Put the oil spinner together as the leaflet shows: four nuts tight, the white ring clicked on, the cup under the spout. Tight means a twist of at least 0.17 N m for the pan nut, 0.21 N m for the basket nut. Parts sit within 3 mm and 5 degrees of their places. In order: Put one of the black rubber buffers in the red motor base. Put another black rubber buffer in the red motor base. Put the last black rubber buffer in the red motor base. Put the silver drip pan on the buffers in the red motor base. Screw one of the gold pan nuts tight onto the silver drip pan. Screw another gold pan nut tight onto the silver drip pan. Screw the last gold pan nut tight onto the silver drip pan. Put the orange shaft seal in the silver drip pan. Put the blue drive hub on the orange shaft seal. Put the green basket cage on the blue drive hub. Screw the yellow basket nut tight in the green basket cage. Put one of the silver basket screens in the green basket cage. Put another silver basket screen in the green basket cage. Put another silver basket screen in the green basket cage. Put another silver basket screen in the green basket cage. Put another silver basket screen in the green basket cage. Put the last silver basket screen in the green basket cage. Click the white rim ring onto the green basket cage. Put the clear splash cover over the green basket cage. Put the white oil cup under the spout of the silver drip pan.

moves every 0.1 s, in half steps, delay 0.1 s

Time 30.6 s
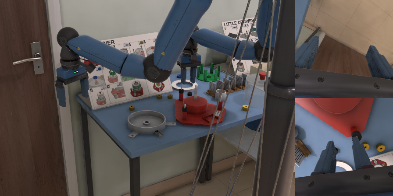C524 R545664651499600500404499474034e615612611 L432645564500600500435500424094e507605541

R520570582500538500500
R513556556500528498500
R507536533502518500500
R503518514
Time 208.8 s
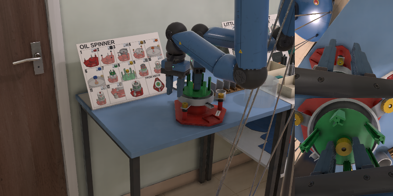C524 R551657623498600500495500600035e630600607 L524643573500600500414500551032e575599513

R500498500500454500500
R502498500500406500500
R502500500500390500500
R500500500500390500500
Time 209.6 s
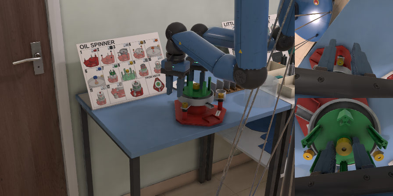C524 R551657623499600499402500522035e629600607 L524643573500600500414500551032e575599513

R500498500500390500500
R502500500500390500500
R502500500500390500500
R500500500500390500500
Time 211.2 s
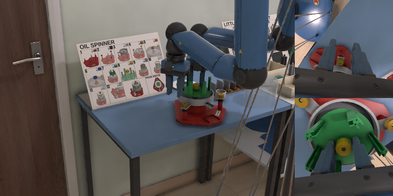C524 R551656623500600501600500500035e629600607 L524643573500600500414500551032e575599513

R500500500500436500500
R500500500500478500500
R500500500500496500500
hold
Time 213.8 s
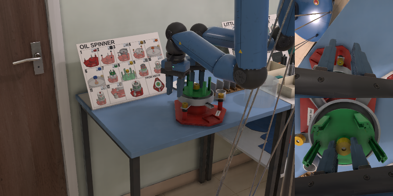C524 R551656623500600499400500500028e629599607 L524643573500600500414500551032e575599513

R500500500500612500500
R500500502500612500500
R500500502500604500500
R500500500500564500500
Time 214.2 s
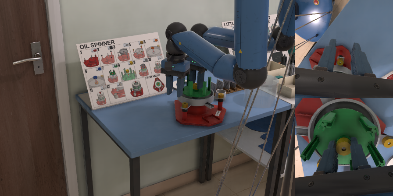C524 R551656623499600499434500575028e629600607 L524643573500600500414500551032e575599513

R500500500500524500500
hold
hold
R502500500500504500515
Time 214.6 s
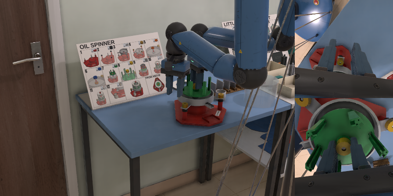C524 R550656623499600499457500590028e629600607 L524643573500600500414500551032e575599513

R502500500500504500509
R502500500500502500500
hold
hold
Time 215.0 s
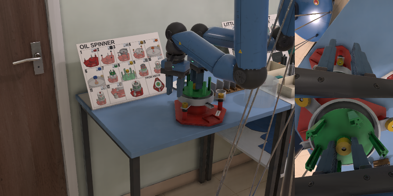C524 R551657623499600499458500591038e630600607 L524643573500600500414500551032e575599513

hold
R498498500
R498486500
R500470502
R505452507500492500500
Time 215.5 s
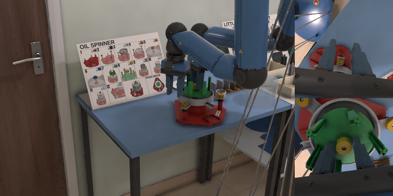C524 R551655623499600499458500591037e629600607 L524643573500600500414500551032e575599513

R511442516500478500478
R522444537500456500500
R532456557500438500500
R541482571500426500500
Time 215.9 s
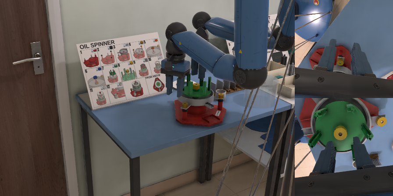C524 R553644627498600499443500582037e630600607 L524643573500600500414500551032e575599513

R547506580502418498500
R547530582502416498500
R547550584502416500500
R547564584502416500500
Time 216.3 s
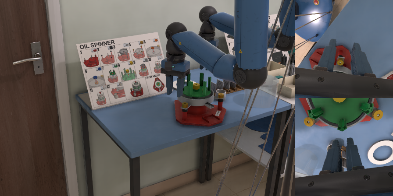C524 R563644644499600498406500535015e632600608 L524643573500600500414500551032e575599513

R547572582504418499500
R544570577504424499500
R540564566502432500500
R526546548502452500500
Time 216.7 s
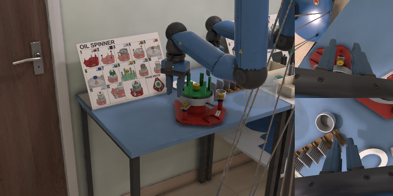C524 R573659661500600499403500475015e632600609 L524643573500600500414500551032e575599513

R516528529502470500500
R509514515502486500500
hold
hold
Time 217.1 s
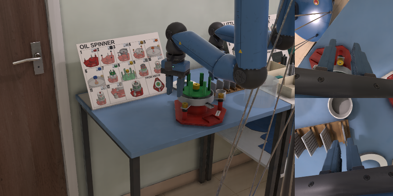C524 R577666669500600499413500451015e631599611 L524643574500600500414500551032e575599513

hold
R500508500
R498520498
R498528498
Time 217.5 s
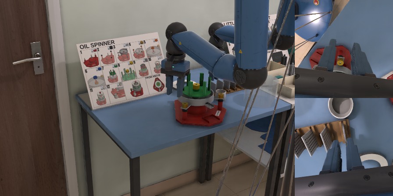C524 R577667669500600500413500451015e631599611 L524643573500600500414500551032e575599513

R500532500
R500530500500500502500
R500522500
R500510500
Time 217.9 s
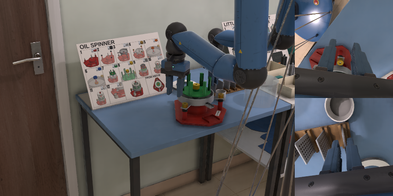C524 R577674669500600500413500451015e630599611 L524643573500600500414500551032e575599513

hold
R500500498
R500500498502500500485
hold
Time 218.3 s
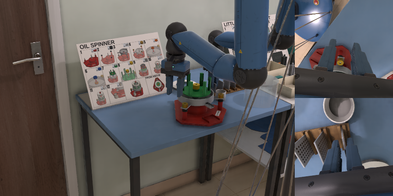C524 R577675669500600500413500451015e630599612 L524643573500600500414500551032e575599513

R500500500500500500500
hold
hold
hold
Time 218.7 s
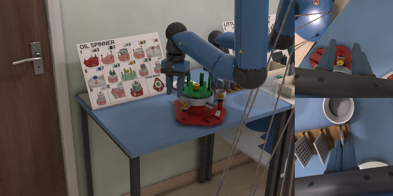C524 R577675668500600501413500451003e630599611 L524643573500600500414500551032e575599513

hold
hold
R500484500
R498464498
R490440490
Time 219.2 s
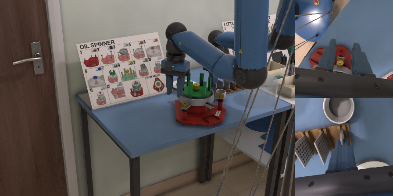C524 R577674669500600500413500451002e631599611 L524643573500600500414500551032e575599513

R480418480502500502500
R465402466507498503500
R454396454507498505500
R446398441507500503500
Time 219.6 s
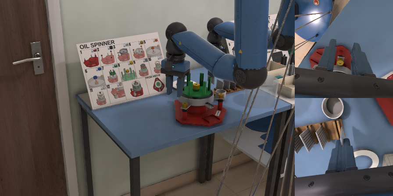C524 R572657664498600503413500451002e632600609 L524643574500600500414500551032e575599513

R440408432505500503500
R433426420503498504500
R431444408
R433464397498500498500
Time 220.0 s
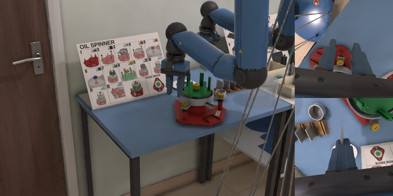C524 R559637650496600508413500450002e630600609 L524643573500600500414500551032e575599513

R433482391495500497500
R440500394491500496500
R448508404489500496500
R464510430491500496500
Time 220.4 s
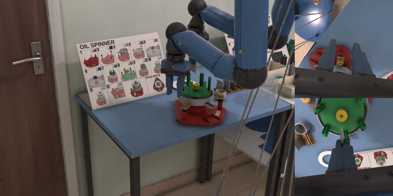C524 R545632627498600506413501450002e621598609 L524643573500600500414500551032e575599513

R477508458493500497500
R490506482
R497502495
hold
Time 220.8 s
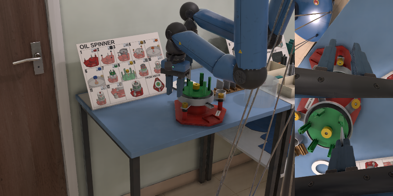C524 R540634617500600501413501450002e616598608 L524643573500600500414500551032e575599513

hold
R500506500
R502514500498500500500
R502520500
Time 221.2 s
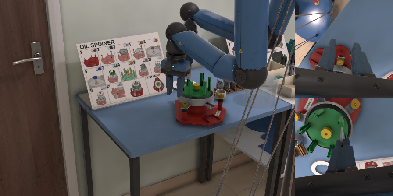C524 R540635617500600501413500450002e616598608 L524643573500600500414500551032e575599513

R500522500
R500530500
R500538500
R500542500
